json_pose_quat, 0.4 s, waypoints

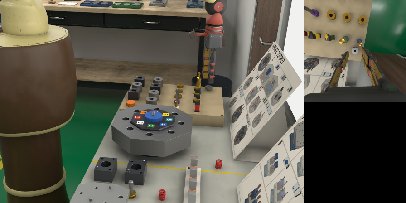R 717 -125 60, 0 0 -100, 22 97 0, 46. Base. Camera 118 -1421 572, 25 88 -41, 96 -26 2
{"arm": {"position": [0.717, -0.125, 0.060], "rotation": [0.002, -0.112, -0.994, 0.002], "gripper": 0.046}, "base": [0.000, 0.000, 0.000]}

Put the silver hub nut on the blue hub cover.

{"arm": {"position": [0.718, -0.126, 0.027], "rotation": [0.000, -0.112, -0.994, 0.002]}}
